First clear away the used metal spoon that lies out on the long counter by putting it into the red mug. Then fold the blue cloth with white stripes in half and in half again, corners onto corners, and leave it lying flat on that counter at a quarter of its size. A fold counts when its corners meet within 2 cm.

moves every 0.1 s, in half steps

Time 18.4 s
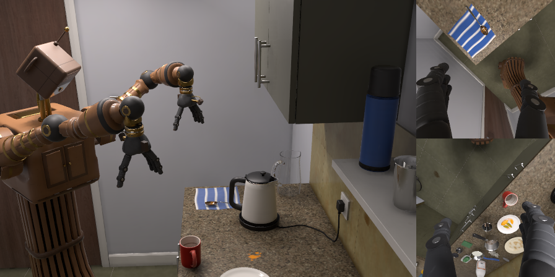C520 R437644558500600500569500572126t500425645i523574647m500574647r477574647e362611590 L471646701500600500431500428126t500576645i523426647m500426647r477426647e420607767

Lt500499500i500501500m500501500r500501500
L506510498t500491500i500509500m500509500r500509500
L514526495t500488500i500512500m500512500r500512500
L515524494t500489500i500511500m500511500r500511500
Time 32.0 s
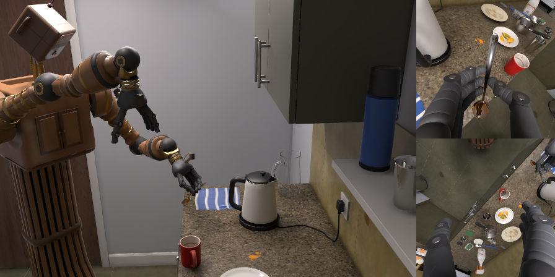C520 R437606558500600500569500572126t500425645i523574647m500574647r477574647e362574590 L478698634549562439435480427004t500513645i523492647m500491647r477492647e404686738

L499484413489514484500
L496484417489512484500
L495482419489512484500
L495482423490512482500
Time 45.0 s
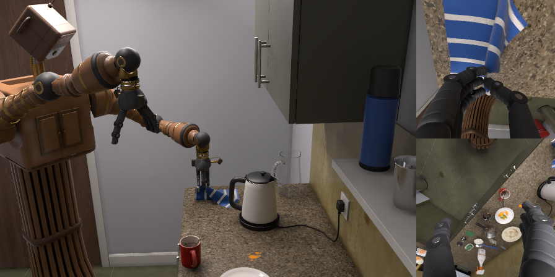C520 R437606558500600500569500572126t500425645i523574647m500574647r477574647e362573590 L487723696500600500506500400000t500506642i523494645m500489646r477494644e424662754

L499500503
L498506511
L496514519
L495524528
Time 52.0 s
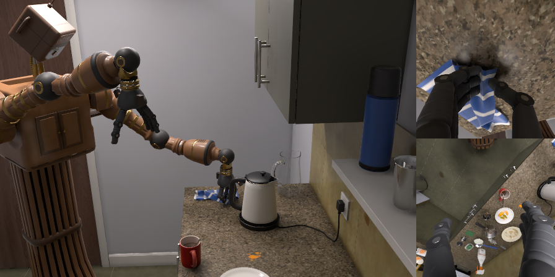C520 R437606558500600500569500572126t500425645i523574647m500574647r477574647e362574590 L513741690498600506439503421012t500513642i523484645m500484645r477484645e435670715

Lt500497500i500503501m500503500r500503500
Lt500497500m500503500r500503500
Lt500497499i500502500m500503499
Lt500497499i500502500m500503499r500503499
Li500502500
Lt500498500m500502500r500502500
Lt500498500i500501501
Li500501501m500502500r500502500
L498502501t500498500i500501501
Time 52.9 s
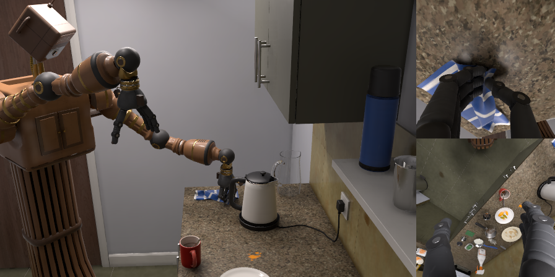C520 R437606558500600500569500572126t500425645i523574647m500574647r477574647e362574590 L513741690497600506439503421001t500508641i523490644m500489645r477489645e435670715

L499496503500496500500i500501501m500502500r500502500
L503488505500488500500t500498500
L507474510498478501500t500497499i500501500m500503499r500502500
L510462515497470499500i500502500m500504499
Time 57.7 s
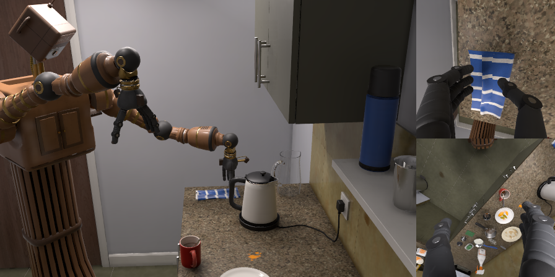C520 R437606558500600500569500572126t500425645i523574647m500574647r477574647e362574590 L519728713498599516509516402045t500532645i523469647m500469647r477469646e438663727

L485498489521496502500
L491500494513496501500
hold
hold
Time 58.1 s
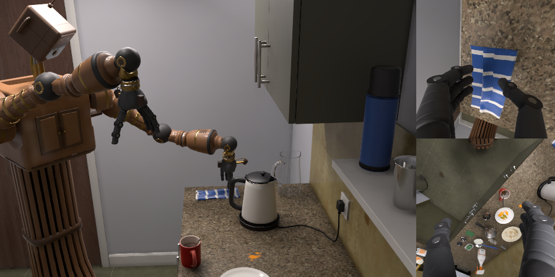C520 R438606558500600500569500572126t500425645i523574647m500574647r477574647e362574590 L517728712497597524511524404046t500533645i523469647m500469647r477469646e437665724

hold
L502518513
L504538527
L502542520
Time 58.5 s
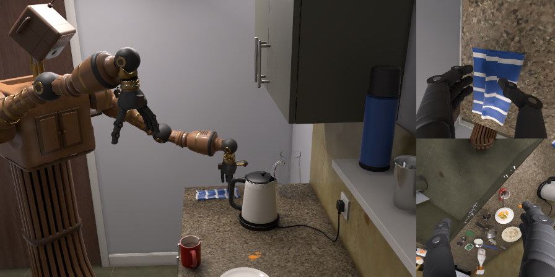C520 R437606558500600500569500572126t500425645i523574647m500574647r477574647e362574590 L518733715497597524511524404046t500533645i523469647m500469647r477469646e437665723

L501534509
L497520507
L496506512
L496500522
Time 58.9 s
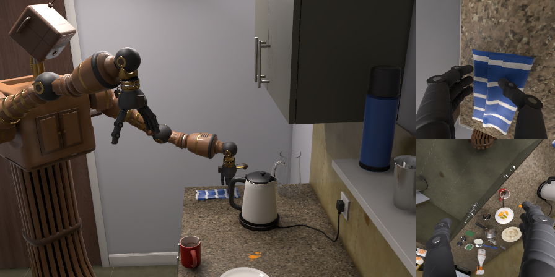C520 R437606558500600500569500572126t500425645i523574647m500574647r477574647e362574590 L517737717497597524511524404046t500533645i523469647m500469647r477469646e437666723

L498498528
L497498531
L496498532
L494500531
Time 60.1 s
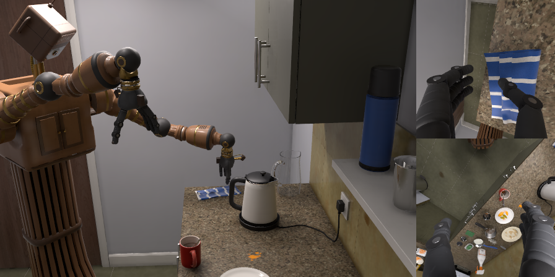C520 R438606558500600500569500572126t500425645i523574647m500574647r477574647e362573590 L515730730498597524511524404046t500533645i523469647m500469647r477469646e434662737

L490466436
L493482451
L499494481
hold
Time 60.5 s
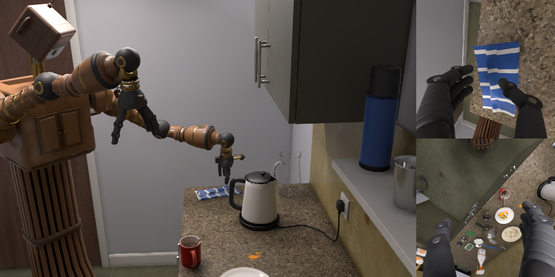C520 R437606558500600500569500572126t500425645i523574647m500574647r477574647e362574590 L514727721498597524511524404046t500533645i523469647m500469647r477469646e434664734

L499500503
L498500501t500495500i500504500m500505500r500504500
L502502496497498499500t500488500i500512500m500513500r500512500
L505508489494496499500t500488500i500512500m500513500r500512500
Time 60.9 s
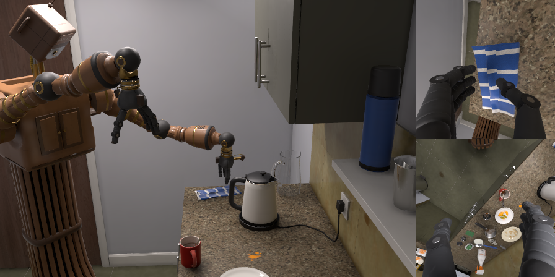C520 R437606558500600500569500572126t500425645i523574647m500574647r477574647e362574590 L515727721497597523511523403037t500529645i523473647m500474647r477473647e435664734

L506514484492492498500t500488500i500511500m500508500r500512500
L509518482492490498500t500496499i500502499m500503499r500502500
L511520480489490498500t500497500i500503500m500504500r500503500
L508520480489490498500t500497499m500503499
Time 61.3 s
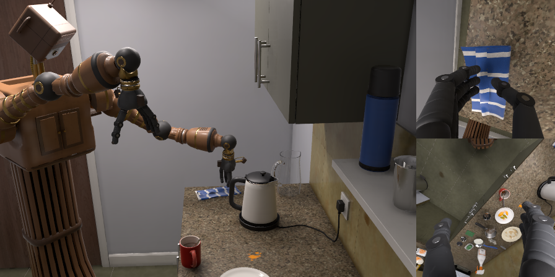C520 R438606558500600500569500572126t500425645i523574647m500574647r477574647e362574590 L516731717497599516518516403020t500520645i523482646m500482647r477482647e436664730

L507522483491490497500t500493498i500504499m500504499r500504499
L506524484491492497500t500499500i500501500m500501500r500501500
L505526489t500496498i500502499m500503499r500502499
L502528496497498499500t500500501i500501500m500500501r500501500
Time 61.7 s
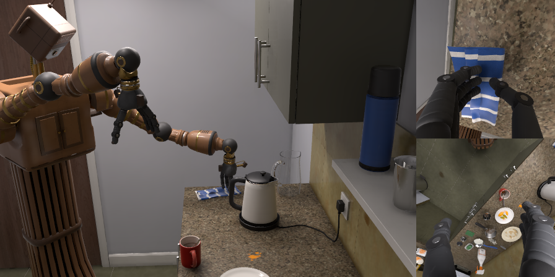C520 R437606558500600500569500572126t500425645i523574647m500574647r477574647e362574590 L518737714497599510524510403013t500516644i523484646m500485646r477484646e437664726

L501524497t500501501
L500516500t500505502i500497501m500496501r500497501
L498508501499500498500t500504501m500497500
Lt500505500i500496500m500496499r500496500
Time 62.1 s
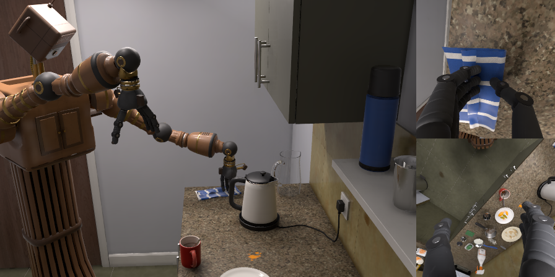C520 R437606558500600500569500572126t500425645i523574647m500574647r477574647e362573590 L518740713498600509524509403017t500517645i523482647m500483647r477483647e437665725

L498502501497500499500t500507501i500497500m500496500r500496500
L500502500497500499500t500507500i500497500m500497500
L500502500497500499500t500509500i500496500m500496500r500496500
Lt500509500i500496500m500496500
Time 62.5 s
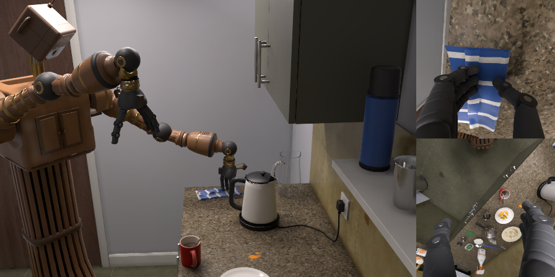C520 R437606558500600500569500572126t500425645i523574647m500574647r477574647e362574590 L518740713498600507525507403026t500523644i523479647m500479647r477478647e437665726

Lt500511501i500495500m500495500r500495500
Lt500511501i500495500m500495500r500495500
L500500500497500499500t500511501i500495500m500495500r500495500
Lt500511501i500495500m500495500r500495500
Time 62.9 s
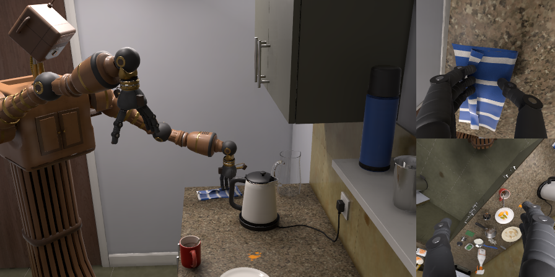C520 R437606558500600500569500572126t500425645i523574647m500574647r477574647e362574590 L518740713499600506525506403040t500531644i523474647m500474647r477474647e436665726

Lt500509500i500496500m500496500r500496500
L498502501t500509500i500495500m500495500r500495500
L498502501500500500500r500496500
Lt500507500i500495500m500495500r500495500
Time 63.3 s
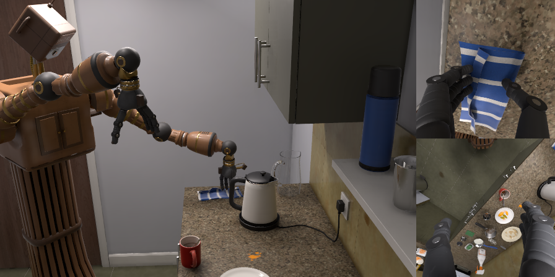C520 R437606558500600500569500572126t500425645i523574647m500574647r477574647e362574590 L518740713499600505525505403055t500540644i523468647m500468647r477468647e436665727

L499502503500500500500r500496500
Lt500506500i500495500m500495500r500495500
L500500500500500500500i500496500r500496500
Lt500505500i500495500m500495500r500495500
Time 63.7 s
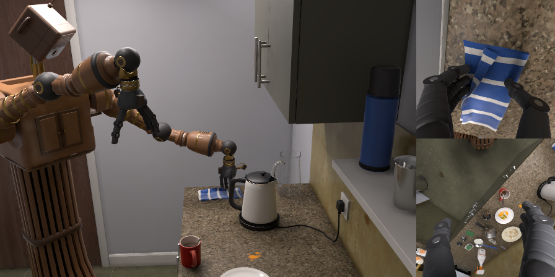C520 R437606558500600500569500572126t500425645i523574647m500574647r477574647e362574590 L518740713499600504525504403064t500545644i523463647m500463647r477463647e436665727

L500500500500500500500i500496500
Lt500505500i500495500m500495500r500495500
Li500496500m500496500
L498500501t500505501i500495500m500495500r500495500
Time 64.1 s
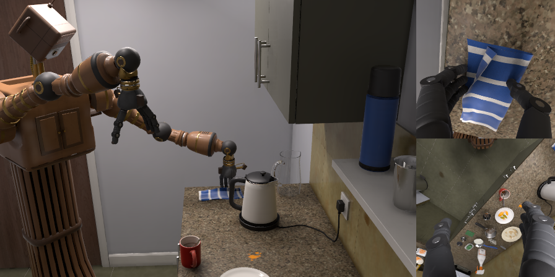C520 R437606558500600500569500572126t500425645i523574647m500574647r477574647e362574590 L518740713499600504524504403073t500549644i523458647m500458647r477458647e436665727

L498500501497500499500i500496500m500496500r500496500
L500496500t500502501
L500476500500500500500t500499500
L499454498500502500500t500495500i500504500m500504500r500504500
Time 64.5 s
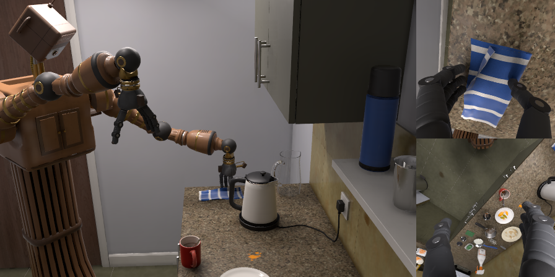C520 R438606558500600500569500572126t500425645i523574647m500574647r477574647e362574590 L518737713499600503524503403078t500551645i523455647m500455647r477455647e436664729

L488442496497512499500t500486500i500512500m500512500r500512500
L479442495494520499500t500487500i500512500m500512500r500512500
L485462496494514499500t500489500i500505500m500505500r500505500
Lt500491500i500505500m500505500r500505500
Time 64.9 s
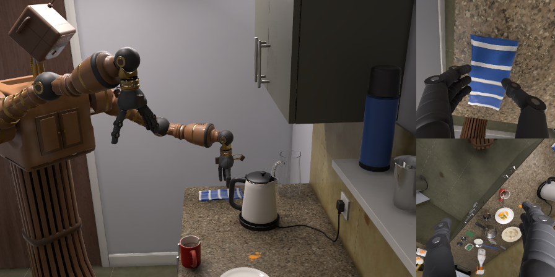C520 R437606558500600500569500572126t500425645i523574647m500574647r477574647e362574590 L515727713501600500515500401055t500538645i523465647m500465647r477465647e434662739

L499500498t500497500m500503500
Lt500497500m500503500
Lt500497500
L498498501500502500500t500496500i500504500m500504500r500504500
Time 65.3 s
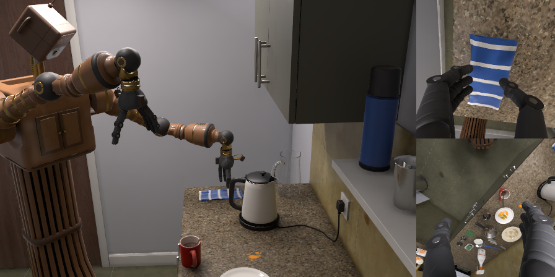C520 R438606558500600500569500572126t500425645i523574647m500574647r477574647e362573590 L515728712500600500515500401049t500535645i523468647m500468647r477468647e434662739

L493498500500508500500t500498500i500501500m500501500r500501500
L489498498500516500500t500495498i500503499m500503499r500503499
L485500496500526500500t500496500i500502500m500502500r500502500
L481500496502532499500t500496500i500502500m500502500r500502500
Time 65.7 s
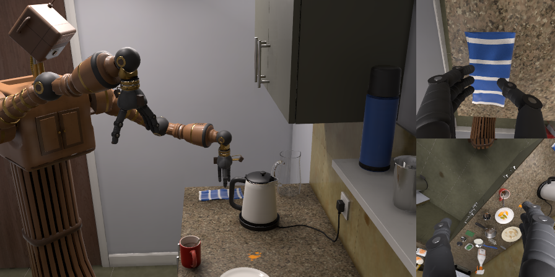C520 R437606558500600500569500572126t500425645i523574647m500574647r477574647e362574590 L513728712500600500503500400042t500531645i523471646m500471646r477471646e433662741

L478500496502534499500t500493499i500504500m500504500r500504500
L477498494500536500500t500499500i500501500m500501500r500501500
L477498494500536500500t500501500i500499500r500499500
L477498494500534500500m500499500
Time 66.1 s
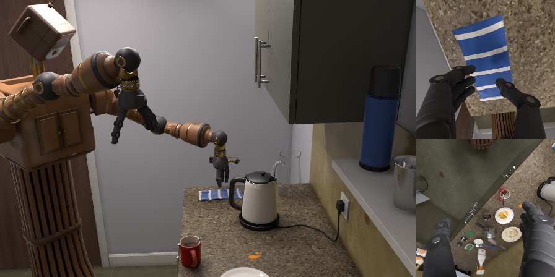C520 R437606558500600500569500572126t500425645i523574647m500574647r477574647e362574590 L507727711501600501473501404037t500528645i523473647m500473647r477473647e430662746

L478500496500534500500i500499500r500499500
L478500496500536500500
L477500494500536500500
L477498494500534500500
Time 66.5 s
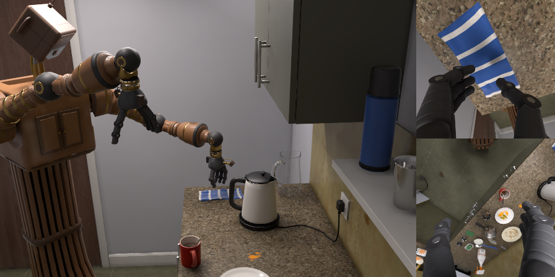C520 R437606558500600500569500572126t500425645i523574647m500574647r477574647e362574590 L503728709502600501448502415039t500529645i523472647m500472647r477472647e427661750

L478498496500534500500
L478500496500536500500
L478500493502536499500
L478500493502534499500
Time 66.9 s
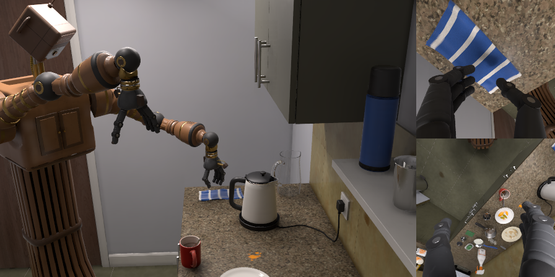C520 R437606558500600500569500572126t500425645i523574647m500574647r477574647e362574590 L498728708503600501429503430039t500529645i523472647m500472647r477472647e425659754

L478498496500534500500
L478498496500536500500
L477500494500536500500
L478500496500534500500
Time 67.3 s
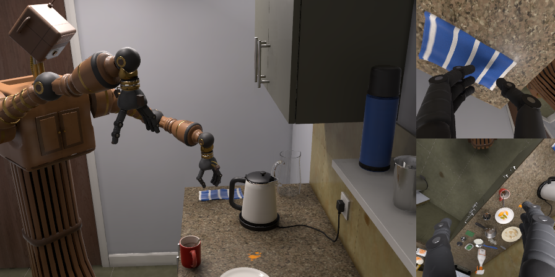C520 R437606558500600500569500572126t500425645i523574647m500574647r477574647e362574590 L493728707503600501411503454039t500529645i523472647m500472647r477472647e424657758

L478498496500534500500
L477500494501536502500
L477500494502534499500
L479498495502534499500
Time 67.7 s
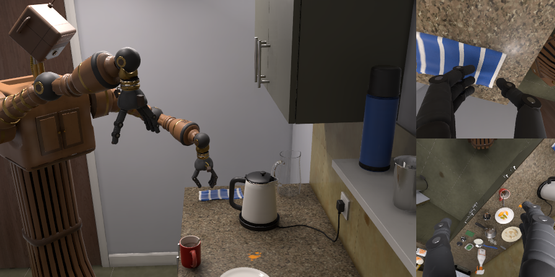C520 R437606558500600500569500572126t500425645i523574647m500574647r477574647e362574590 L489728706504600501403504476039t500529645i523472647m500472647r477472647e423655762

L483498497500528500500
L486500497500520500500
hold
hold
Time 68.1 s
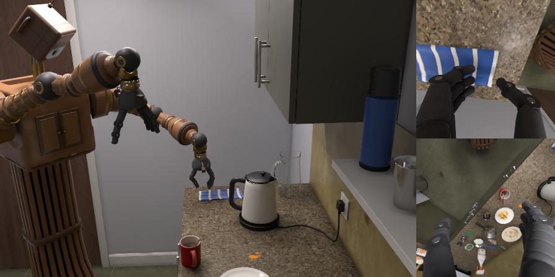C520 R437606558500600500569500572126t500425645i523574647m500574647r477574647e362574590 L486728706504600501400504492039t500529645i523472647m500472647r477472647e422653764

L500498500
hold
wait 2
L498532504500502500500
L496564505500504500500
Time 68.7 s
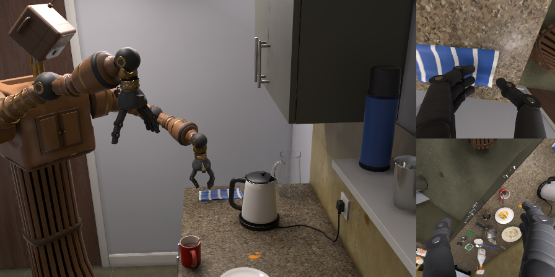C520 R437606558500600500569500572126t500425645i523574647m500574647r477574647e362573590 L486730706504600501400504492039t500529645i523472647m500472647r477472647e421655763

L497566502
L498548501
L500526500
hold
